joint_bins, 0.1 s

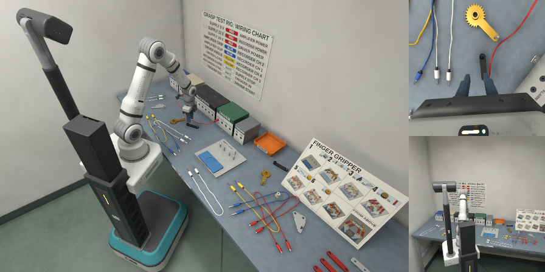R joints 18 27 123 0 30 73, 471 -138 82, 0 0 -100, 100 -2 0, 31. Torso joints 519. Base. Camera -568 -684 1015, 67 29 -68, 40 -92 1

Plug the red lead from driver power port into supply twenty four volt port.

128 134 127 128 123 128 71 128 128 128 128
